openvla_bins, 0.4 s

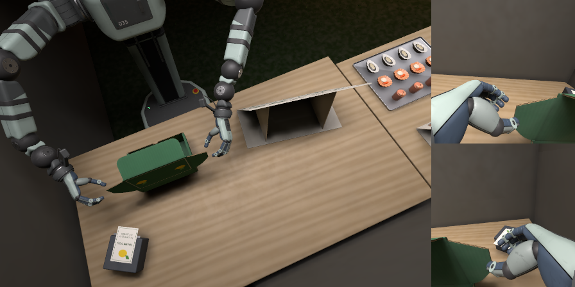R -382 160 780, 85 17 49, 2 93 -36, 32, tips 12 17 105, 18 61 105, 4 62 105, -10 62 102. L -16 21 809, -58 72 38, -65 -69 31, 32, tips 12 -18 104, 18 -62 105, 3 -62 105, -11 -61 102. Base. Camera 1732, -6 -36 -93

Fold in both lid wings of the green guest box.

146 124 130 128 127 125 102 128 128 128 128 128 128 128 128 128 128 128 128 111 136 128 128 128 128 100 128 128 128 128 128 128 128 128 128 128 128 128 128 128 128
